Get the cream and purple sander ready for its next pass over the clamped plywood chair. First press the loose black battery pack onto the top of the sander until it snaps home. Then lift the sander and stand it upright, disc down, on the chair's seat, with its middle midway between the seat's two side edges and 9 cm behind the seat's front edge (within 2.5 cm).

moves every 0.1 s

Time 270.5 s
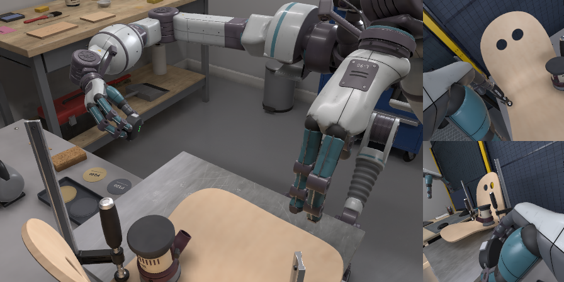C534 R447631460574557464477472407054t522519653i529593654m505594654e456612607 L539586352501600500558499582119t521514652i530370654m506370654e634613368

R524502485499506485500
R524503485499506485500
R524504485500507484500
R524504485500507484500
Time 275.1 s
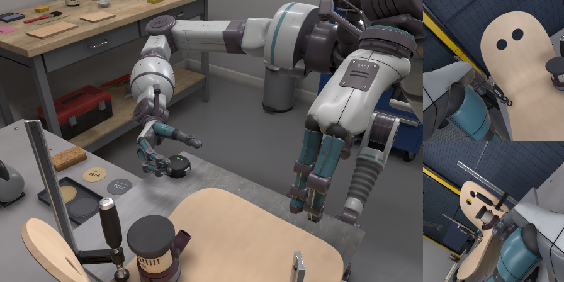C534 R480638440578502437437498422090t522503653i530613655m505613655e455621605 L539586352501600501558499582119t521514652i530370654m506370654e634613368

R501486502504508509500
R500489502504506507500
R500492501503505506500
R501495499502503505500
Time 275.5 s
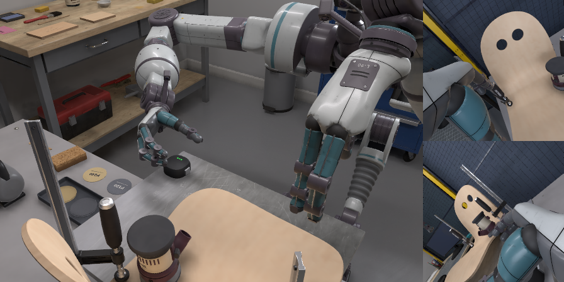C534 R480634440570514430430494429090t522503653i530613655m505613655e457616609 L539586352501600500558499582119t521514652i530370654m506370654e634613368

R502497499502502503500e502508502 Le500500501
R501497500501502502500
R499498502501502502500e505514505
R498498502501502502500e504512505
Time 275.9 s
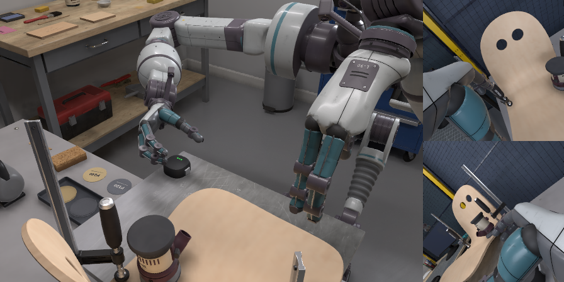C534 R480633440568518429429493430090t522503653i530613655m505613655e458619610 L539586352501600501558499582119t521514652i530370654m506370654e634613368

R499498502502501502500e504513504
R500498501501501502500e504515502
R501497500501501502500e503513502
R500498500501501502500e502510501
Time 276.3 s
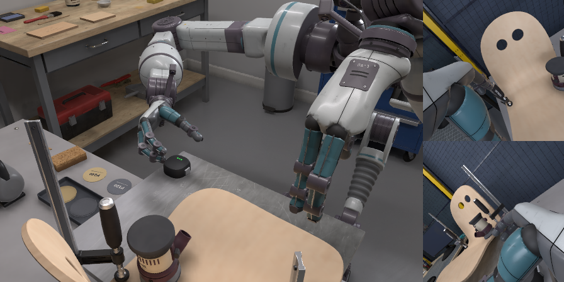C534 R480633440566521428428493431090t522503653i530613655m505613655e460624611 L539586352501600500558499582119t521514652i530370654m506370654e634613368

R500498501502502502500e503512501
R500495501504503505500
R500493502506505509500
R500491501508505510500
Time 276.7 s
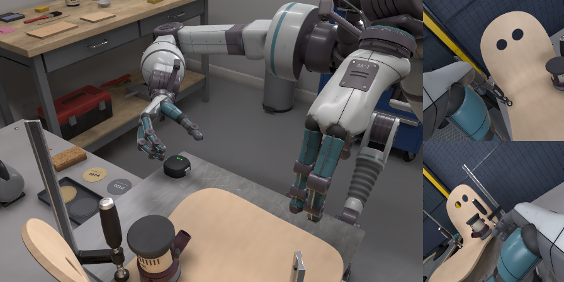C534 R480631441561531427425491434090t522503653i530613655m505613655e461630612 L539586352501600500558499582119t521514652i530370654m506370654e634613368

R500493501509504510500
R500494501509503511500
R500496501510503511500
R500496501510502510500e493485492
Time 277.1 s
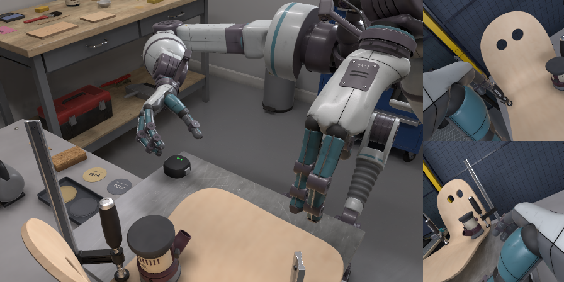C534 R479629441551549429423488437090t522503653i530613655m505613655e459624610 L539586352501600500558499582119t521514652i530370654m506370654e634613368

R500496501510502509500e494503488
R501499501510501510500e494516484
R500500501511500511500
R500500500512499510500
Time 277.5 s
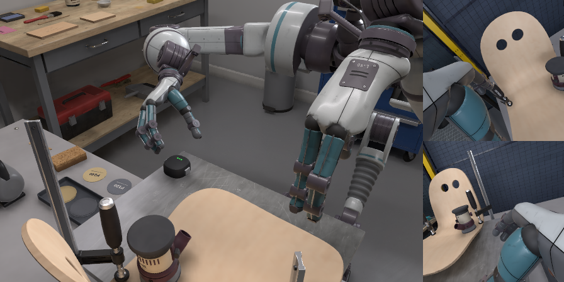C534 R478629442541565436424486437090t522503653i530613655m505613655e456627604 L539586352501600500558499582119t521514652i530370654m506370654e634613368

R501500499513499510500
R501502499513498511500
R501502499513498511500
R501503499514497511500
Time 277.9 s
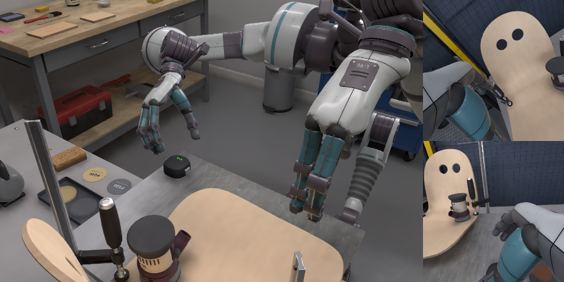C534 R478631443531581450427487433090t522503653i530613655m505613655e452634591 L539586352501600500558499582119t521514652i530370654m506370654e634613368

R501504499514497511500
R501504498514496511500
R501505498515496511500
R502505498515495511500
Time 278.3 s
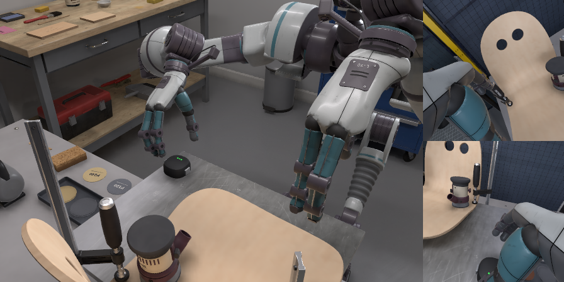C534 R478633443521592467432489428090t522503653i530613655m505613655e447637576 L539586352501600500558499582119t521514652i530370654m506370654e634613368

R502506498515495511500
R502506498516495511500
R501507497516495511500
R501506497513496509500
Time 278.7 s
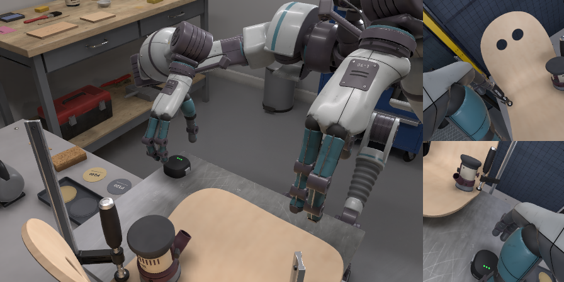C534 R478636443507599489438496422090t522503653i530613655m505613655e445637560 L539586352501600500558499582119t521514652i530370654m506370654e634613368

R501505498508497506500
R501503500504498503500
hold
R500500500
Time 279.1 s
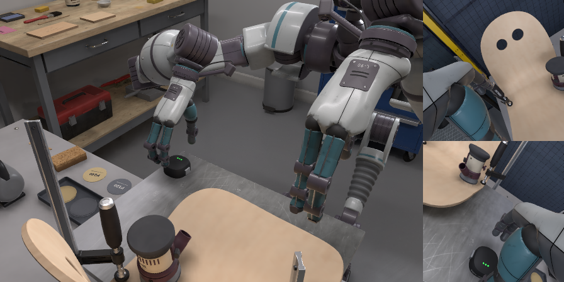C534 R478638443500600500441500419090t522503653i530613655m505613655e444637554 L539586352501600500558499582119t521514652i530370654m506370654e634613368

hold
Rt500501500i500499500m500499500
R500506500t500505500i500495500m500496500
R500513500t500504500i500497500m500499500
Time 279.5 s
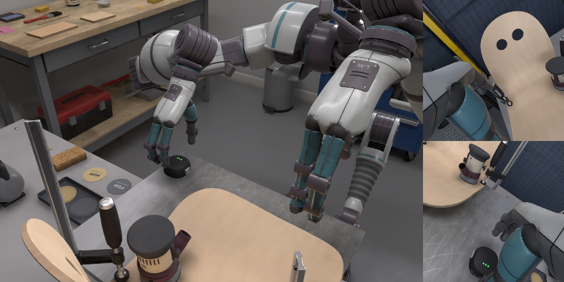C534 R478638443500600500441500419087t522504653i530612655m505612655e444637554 L539586352501600500558499582119t521514652i530370654m506370654e634613368

R500521500t500501500i500499500
R500525500t499502500i500499500m500498500
R499523500t500506500i500496500
R500517500t499500500i500499500m500499500
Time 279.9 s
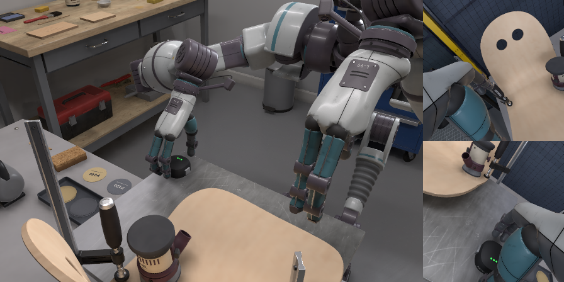C534 R478647443500600500441500419083t522506653i530609655m505610655e446641558 L539586352501600500558499582119t521514652i530370654m506370654e634613368

R500510500t499500500m500499500
Rt500498500i500501500
hold
Ri500499500
Rt500504500i500495500m500496500
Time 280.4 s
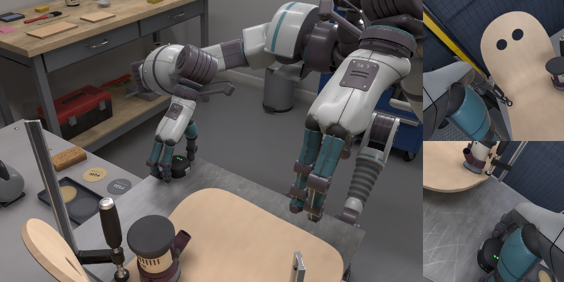C534 R478650443500600500441500419080t521508653i530608655m505609655e446642559 L539586352501600500558499582119t521514652i530370654m506370654e634613368

Rm500495500
Rt500504500i500495500m500495500
Rt500504500i500495500m500495500
Rt500504500i500495500m500495500
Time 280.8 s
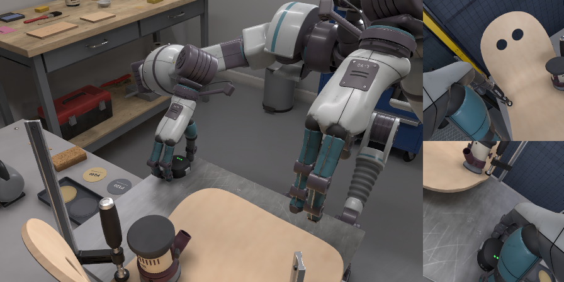C534 R478650443500600500441500419072t521511653i529603655m505604655e446642559 L539586352501600500558499582119t521514652i530370654m506370654e634613368

Rt500504500i500495500m500495500
Rt500504500i500495500m500495500
Rt500504500i500495500m500495500
Rt500504500i500495500m500495500
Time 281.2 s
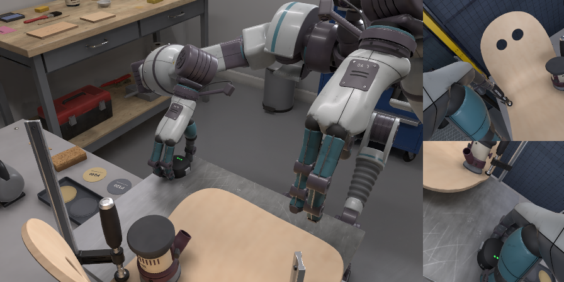C534 R478650443500600500441500419060t522516653i529596655m506597655e446642559 L539586352501600500558499582119t521514652i530370654m506370654e634613368

Rt500504500i501500500m500495500
Rt500501500i500499500m500499500
Rt500509499i500495499m500498499
Rt501516498i500489499m500495499
Rt501519497i500488498m500494498
hold
Rt501520497i500487498m501492498
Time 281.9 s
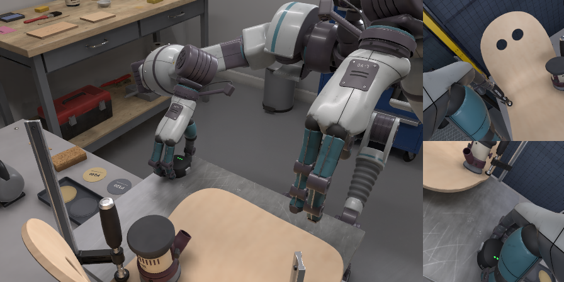C534 R478650443500600500441500419054t522519653i530593654m505594654e446642559 L539586352501600500558499582119t521514652i530370654m506370654e634613368

hold
hold
R500493500
R500486500e497492495
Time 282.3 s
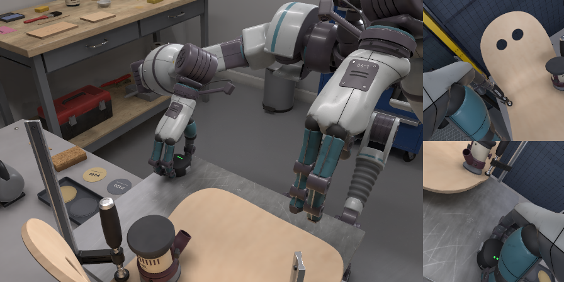C534 R478648443500600499441500419054t521519653i530593655m506594654e446641559 L539586352501600500558499582119t521514652i530370654m506370654e634613368

R500476499
R500469499
R500459497
R500454493
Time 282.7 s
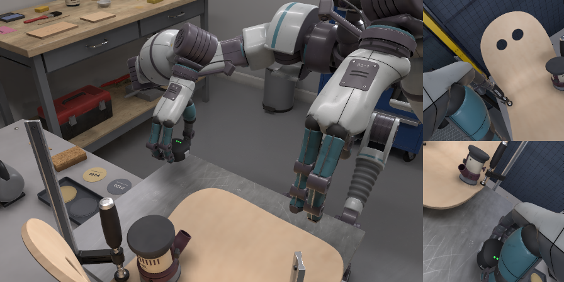C534 R478637442500600499441500419054t521519653i530593655m506594654e444637553 L539586352501600500558499582119t521514652i530370654m506370654e634613368

R501452484501501500500
R502456474502503500500e497477449
R502464464502504500500e498464451
R502472457502505500500e498453460
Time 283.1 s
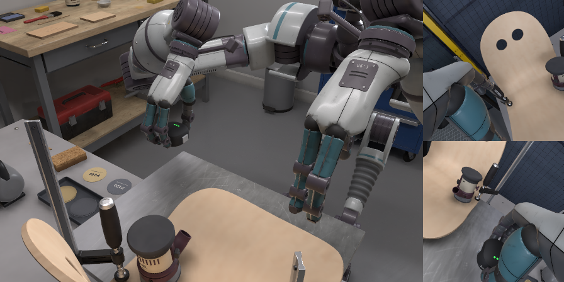C534 R478618430501600502438502422054t521519653i530593655m506594654e443626535 L539586352501600500558499582119t521514652i530370654m506370654e634613368

R502481453502505500500e501450463
R503487450502505501500e503450467
R503492449501505500500e506452469
R502492449501506500500e509453469
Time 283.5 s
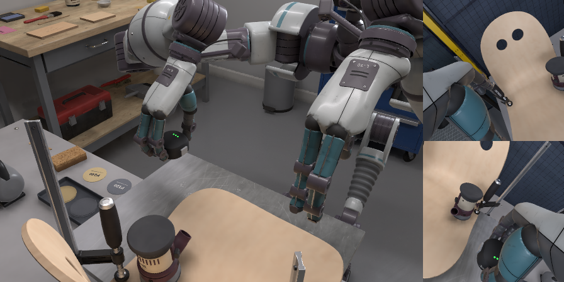C534 R479612409502600506432505427054t521519653i530593655m506594654e444605519 L539586352501600500558499582119t521514652i530370654m506370654e634613368

R501493449501506500500e513466462
R502492448501506500500t503520497e517479455
R502494448501506500500
R502493448500505501500
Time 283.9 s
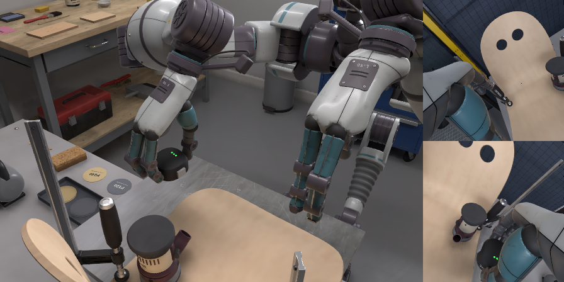C534 R480609388503600509426509433054t522519653i530593655m506594654e451594501 L539586352501600500558499582119t521514652i530370654m506370654e634613368

R503494449501505501500
R503493449501505500500
R501494449501505500500e529487457
R498497452500505501500e528488463
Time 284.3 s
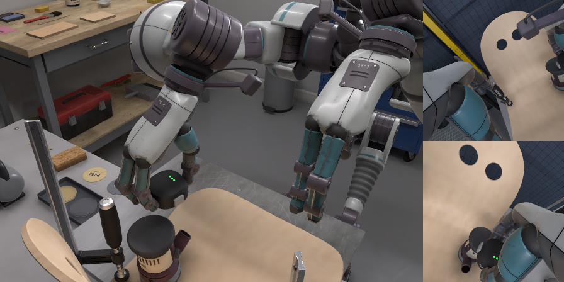C534 R481606367505599512421511439054t523519653i530593655m506594654e463590481 L539586352501600500558499582119t521514652i530370654m506370654e634613368

R491503462500504501500
R485509474500503501500
R482514487
R485516495
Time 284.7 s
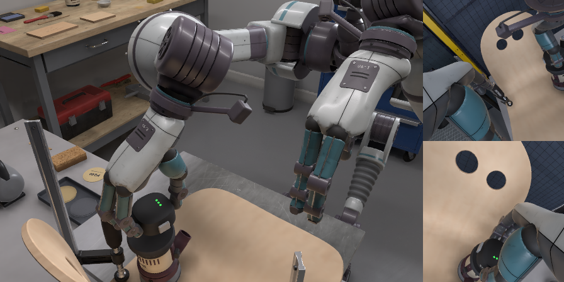C534 R476610358505599513419511442054t523519653i530593655m506594654e470589472 L539586351501600501558499582119t521514652i530370654m506370654e635613368

R490515500
R496512501
R499507501
R500503500499500500500
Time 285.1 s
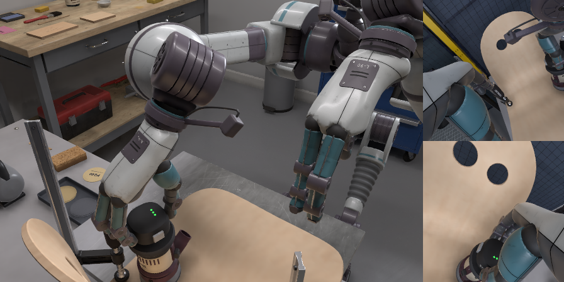C534 R474614358504599512419510442054t523519653i530593655m506594654e468592474 L539586352501600500558499582119t521514652i530370654m506370654e635613368

R500500500
hold
hold
R501503501
R501506501
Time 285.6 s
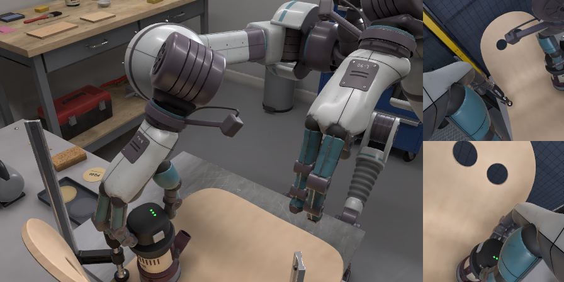C534 R474614358504599511419510442054t523519653i530593655m506594654e468592474 L539586352501600500558499582119t521514652i530370654m506370654e635613368

R501507501
R500506501
R500506501t500520497
R500506501e498500502
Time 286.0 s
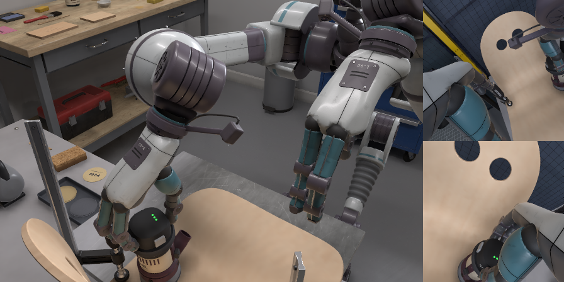C534 R474617358504599511419510442054t523519653i530593655m506594654e467594475 L539586352501600500558499582119t521514652i530370654m506370654e635613368

R501506501
R501508501
R500509501
hold
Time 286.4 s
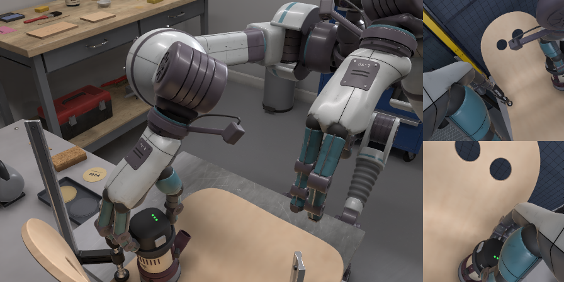C534 R474617358504599511419509442054t522520653i531593654m506594654e467594475 L539586352501600500558499582119t521514652i530370654m506370654e634613368

R500505501501500499500
R500501500
R500497499
R500494500
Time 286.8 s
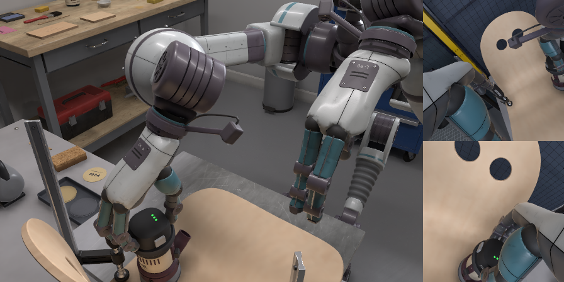C534 R474617358505599511419511442054t522519653i531593655m506594654e467594475 L539586352501600501558499582119t521514652i530370654m506370654e634613368

R500493500
hold
hold
hold
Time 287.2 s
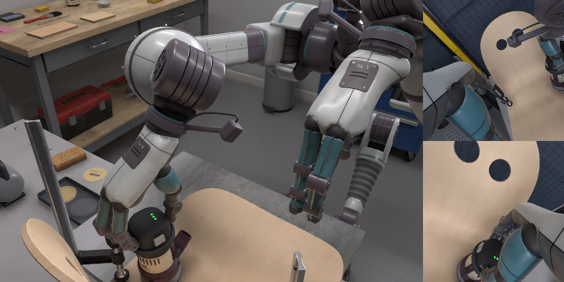C534 R474616358505599511419511442054t522520653i531593655m506594654e467593474 L539586352501600501558499582119t521514652i530370654m506370654e634613368

hold
hold
hold
hold
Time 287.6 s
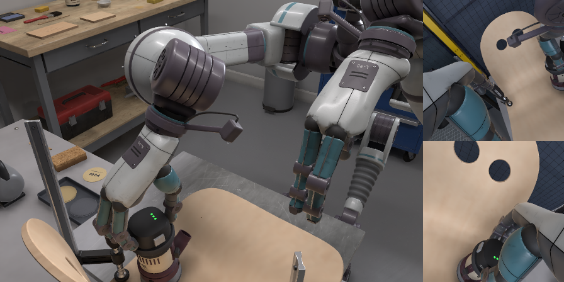C534 R474616358505599511419511442054t522520653i531593655m506594654e467593474 L539586352501600501558499582119t521514652i530370654m506370654e634613368

R501499501t502523496i499485497m500491498
R501503501t502521497i499486498m500492499
Rt500507499i500495499m500497499
Rt500499500i500501500m500501500
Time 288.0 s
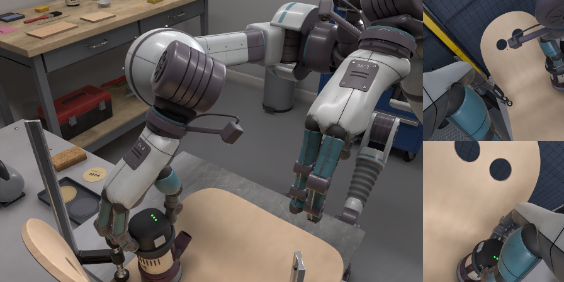C534 R474617358505599511419510442055t522519653i531594655m506595655e467594475 L539586352501600500558499582119t521514652i530370654m506370654e634613368

hold
Rt500499500i500501500m500501500
Rt500499500m500501500
Rt499497500i500502500m500503500
Rt499494500i500507500m500507500
Rt499492500i499512500m500509500
Rt500490500i499513500m500510500
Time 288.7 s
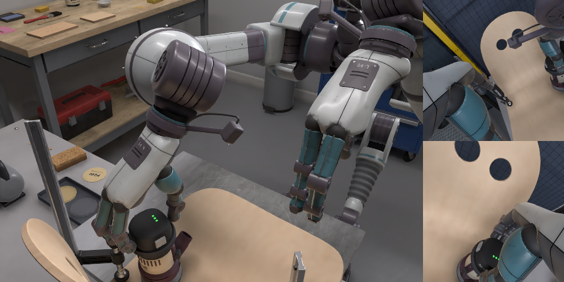C534 R474617358505599511419511442069t522513653i530602655m506602655e467594474 L539586352501600500558499582119t521514652i530370654m506370654e634613368

Rt500490500i499511500m500511500
Rt500492500i500507500
hold
hold
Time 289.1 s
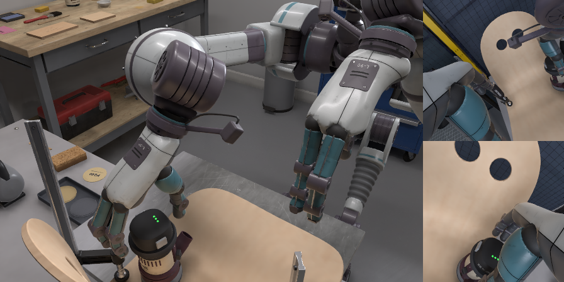C534 R474617358505599511419511442090t521502653i530614655m506613655e467594474 L539586352501600500558499582119t521514652i530370654m506370654e634613368

R500501500
R501505501
R501510501
R502514501
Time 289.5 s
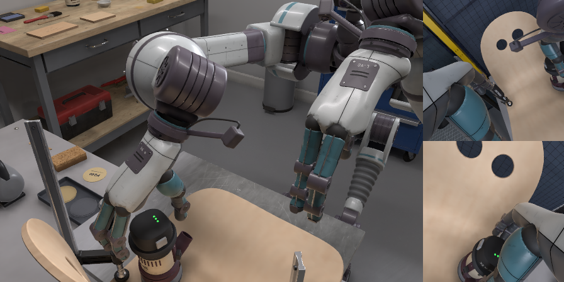C534 R475620358505599511419511442091t521502653i530614655m506613655e467595475 L539586352501600500558499582119t521514652i530370654m506370654e634613368

R502516502
R502514502
R502511501e498503502
hold
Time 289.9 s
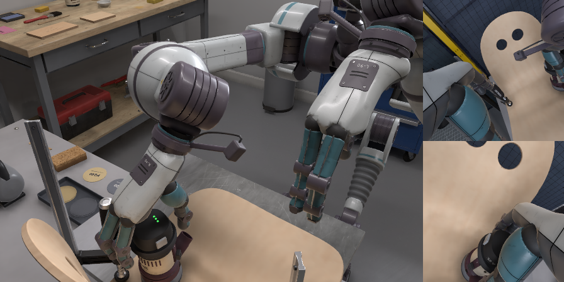C534 R475625359505599511419511442091t521502653i530614655m506613655e466598476 L539586352501600500558499582119t521514652i530370654m506370654e634613368

hold
R500500500
Rt500503500i500497500m500497500
Rt500505500i500496500m500495500
Ri500496500
Rt500505500i500496500m500495500
